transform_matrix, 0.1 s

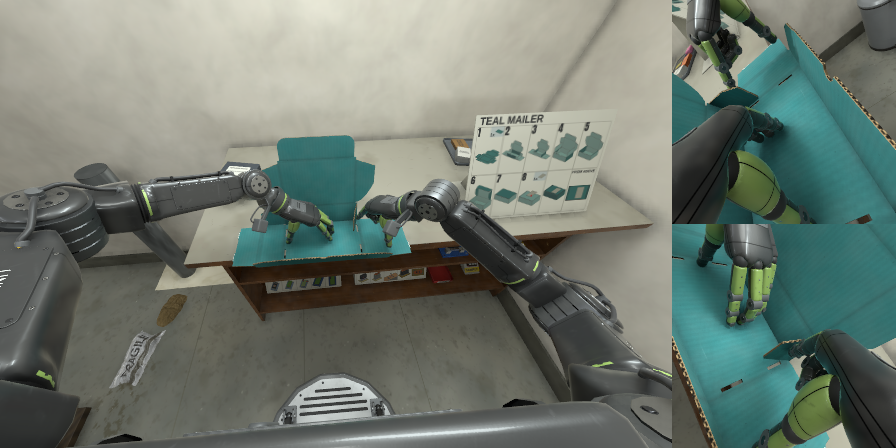R 494 -136 870, 7 5 -100, 80 60 9, 72, tips 15 -12 123, 15 106 124, 6 43 74, -10 40 66, -21 39 60. L 502 44 835, 1 -3 -100, -5 100 -3, 96, tips 15 12 123, 21 -106 124, 4 -107 125, -13 -107 122, -28 -104 102. Base. Head -4 49. Camera 98 -5 1353, 66 -5 -75, -7 -100 0
right matrix: -0.597 0.799 0.072 0.494 0.802 0.595 0.050 -0.136 -0.003 0.087 -0.996 0.870; gripper: 0.072; thumb: 0.015 -0.012 0.123; index: 0.015 0.106 0.124; middle: 0.006 0.043 0.074; ring: -0.010 0.040 0.066; little: -0.021 0.039 0.060
left matrix: -0.999 -0.047 0.008 0.502 -0.047 0.999 -0.025 0.044 -0.006 -0.026 -1.000 0.835; gripper: 0.096; thumb: 0.015 0.012 0.123; index: 0.021 -0.106 0.124; middle: 0.004 -0.107 0.125; ring: -0.013 -0.107 0.122; little: -0.028 -0.104 0.102
base: 0.000 0.000 0.000
head: -0.069 0.850

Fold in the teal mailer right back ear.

right matrix: -0.558 0.827 0.073 0.494 0.830 0.556 0.046 -0.122 -0.002 0.086 -0.996 0.869; index: 0.016 0.108 0.123; middle: 0.006 0.043 0.075
left matrix: -0.999 -0.052 0.000 0.502 -0.052 0.999 -0.002 0.044 0.000 -0.002 -1.000 0.826; thumb: 0.016 0.010 0.124; index: 0.021 -0.107 0.124; middle: 0.001 -0.109 0.125
